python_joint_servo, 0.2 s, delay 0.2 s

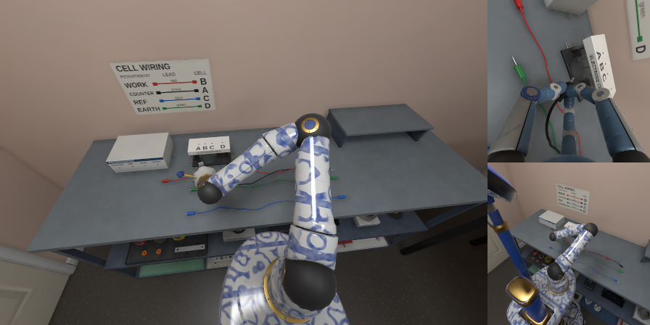R joints 20 62 74 135 45 -75 -5, 495 265 112, 77 21 -60, 52 -75 41, 3, tips 0 -12 146, 3 2 141, -12 8 146. Torso joints 587. Base. Camera 17 143 727, 64 -7 -77, -11 -99 0
arm.servo_j([0.343, 1.075, 1.299, 2.353, 0.788, -1.301, -0.079])
arm.gripper.move(0.003)
arm.move_thumb(0.000, -0.012, 0.146)
arm.move_index(0.003, 0.002, 0.141)
arm.move_middle(-0.012, 0.008, 0.146)
torso.move(0.587)
base.move(0.000, 0.000, 0.000)

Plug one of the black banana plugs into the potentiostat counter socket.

arm.servo_j([-0.183, 1.188, 1.239, 1.976, 0.966, -1.669, 0.080])
arm.gripper.move(0.000)
arm.move_thumb(0.000, 0.003, 0.138)
arm.move_index(-0.005, -0.002, 0.137)
arm.move_middle(0.005, -0.010, 0.133)
